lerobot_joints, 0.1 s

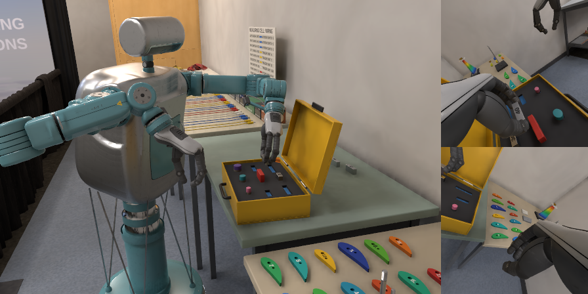R joints 97 90 -69 139 74 -77 51, 425 -337 982, 0 0 -100, 100 -1 0, 16, tips 15 31 125, 22 62 126, 4 62 125. L joints 98 24 -81 91 93 -55 12, 525 -36 944, -18 -17 -97, -53 85 -5, 35, tips 15 -21 124, 21 -71 125, 4 -71 125. Torso joints 213. Base. Camera 838 -1060 1347, -39 86 -33, 92 40 -5
{"right_j1.pos": 97.3, "right_j2.pos": 90.0, "right_j3.pos": -68.5, "right_j4.pos": 138.8, "right_j5.pos": 74.1, "right_j6.pos": -76.8, "right_j7.pos": 51.2, "right_grip.pos": 17, "right_thumb_x.pos": 15.3, "right_thumb_y.pos": 31.3, "right_thumb_z.pos": 124.5, "right_index_x.pos": 21.6, "right_index_y.pos": 62.2, "right_index_z.pos": 125.7, "right_middle_x.pos": 4.4, "right_middle_y.pos": 62.4, "right_middle_z.pos": 125.2, "left_j1.pos": 97.7, "left_j2.pos": 23.8, "left_j3.pos": -81.4, "left_j4.pos": 91.3, "left_j5.pos": 92.6, "left_j6.pos": -55.4, "left_j7.pos": 11.7, "left_grip.pos": 36, "left_thumb_x.pos": 14.8, "left_thumb_y.pos": -21.2, "left_thumb_z.pos": 124.2, "left_index_x.pos": 20.7, "left_index_y.pos": -70.7, "left_index_z.pos": 125.3, "left_middle_x.pos": 3.9, "left_middle_y.pos": -71.1, "left_middle_z.pos": 125.0, "t1.pos": 213.4, "forward.pos": 0.0, "left.pos": 0.0, "turn_left.pos": 0.0}

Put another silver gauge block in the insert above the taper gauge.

{"right_j1.pos": 97.2, "right_j2.pos": 90.1, "right_j3.pos": -68.6, "right_j4.pos": 138.9, "right_j5.pos": 74.0, "right_j6.pos": -76.7, "right_j7.pos": 51.2, "right_grip.pos": 16, "right_thumb_x.pos": 14.6, "right_thumb_y.pos": 31.6, "right_thumb_z.pos": 124.5, "right_index_x.pos": 21.6, "right_index_y.pos": 62.1, "right_index_z.pos": 125.8, "right_middle_x.pos": 4.4, "right_middle_y.pos": 62.3, "right_middle_z.pos": 125.2, "left_j1.pos": 96.2, "left_j2.pos": 15.4, "left_j3.pos": -82.5, "left_j4.pos": 81.7, "left_j5.pos": 90.8, "left_j6.pos": -53.4, "left_j7.pos": 9.2, "left_grip.pos": 21, "left_thumb_x.pos": 16.2, "left_thumb_y.pos": -37.5, "left_thumb_z.pos": 120.4, "left_index_x.pos": 20.3, "left_index_y.pos": -59.0, "left_index_z.pos": 122.5, "left_middle_x.pos": 4.2, "left_middle_y.pos": -65.6, "left_middle_z.pos": 123.4, "t1.pos": 213.9, "forward.pos": 0.1, "left.pos": -0.1, "turn_left.pos": 0.0}
